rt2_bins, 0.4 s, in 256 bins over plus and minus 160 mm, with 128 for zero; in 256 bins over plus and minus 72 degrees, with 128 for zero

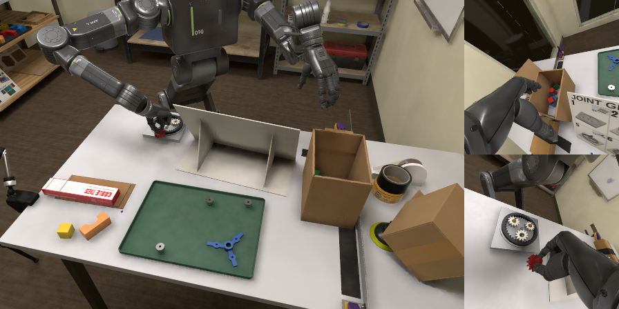R 253 -299 99, 0 0 -100, -40 92 0, 2, tips 15 34 124, 16 57 126, 7 45 63, -10 42 56, -22 41 51. L 621 83 351, 0 0 -100, -100 0 0, 96, tips 15 12 123, 21 -106 124, 4 -106 125, -13 -107 122, -28 -104 102. Base. Camera 1244 -533 871, -64 36 -67, 47 88 2

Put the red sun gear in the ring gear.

0 66 164 121 128 128 179 255 128 128 128 128 128 128 128 128 128 128 128 128 128 128 128 128 128 128 128 128 128 0 128 128 128 128 128 128 128 128 128 128 128 128 128 128 128 128 128 128
